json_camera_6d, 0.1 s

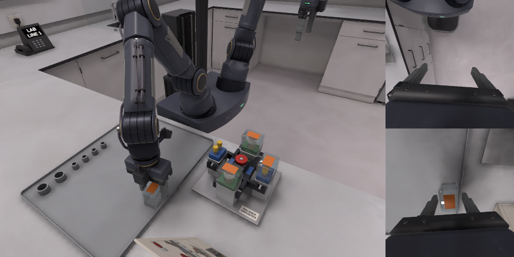R -110 173 626, 2 78 62, 91 24 -33, 60. L 417 -359 834, 2 78 62, 63 -50 60, 110. Base. Camera 1471, -2 -78 -62
{"right": {"position": [-0.110, 0.173, 0.626], "rotation": [0.410, -0.574, 0.709, 0.912, 0.239, -0.334], "gripper": 0.060}, "left": {"position": [0.417, -0.359, 0.834], "rotation": [-0.779, -0.375, 0.502, 0.626, -0.496, 0.602], "gripper": 0.110}, "base": [0.000, 0.000, 0.000]}

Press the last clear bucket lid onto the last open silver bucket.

{"right": {"position": [-0.110, 0.174, 0.626], "rotation": [0.410, -0.574, 0.709, 0.912, 0.239, -0.334], "gripper": 0.060}, "left": {"position": [0.417, -0.359, 0.834], "rotation": [-0.779, -0.374, 0.502, 0.626, -0.496, 0.602], "gripper": 0.110}, "base": [0.000, 0.000, 0.000]}
